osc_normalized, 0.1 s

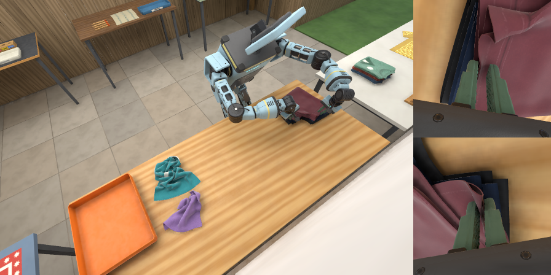R 529 39 852, 0 43 -90, 0 -90 -43, 8. L 613 227 861, -29 0 -96, -95 -10 29, 13. Base. Camera 985 -817 1874, -52 24 -82, 52 85 -8

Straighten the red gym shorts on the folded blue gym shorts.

[-0.001, -0.005, 0.000, -0.011, -0.005, 0.002, 0.71, 0.002, -0.005, 0.001, 0.004, -0.008, 0.001, 0.66, 0.000, 0.000, 0.000]
